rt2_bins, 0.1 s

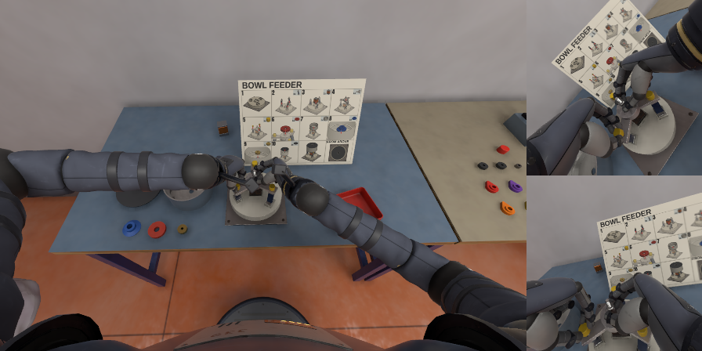R 503 21 135, 20 75 -63, 97 -24 2, 9, tips 16 33 124, 24 56 126, 6 57 124, -10 43 56, -22 41 51. L 471 77 134, 1 0 -100, -95 32 0, 8, tips 15 -35 124, 24 -58 126, 6 -58 125, -10 -42 57, -21 -41 52. Base. Head 0 55. Camera 118 0 680, 58 0 -82, 0 -100 0

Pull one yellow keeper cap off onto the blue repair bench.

0 128 128 128 128 128 128 255 128 128 128 128 128 128 128 128 128 128 128 128 128 128 128 128 128 130 128 128 128 255 128 128 128 128 128 128 128 128 128 128 128 128 128 127 127 128 128 128 128 128
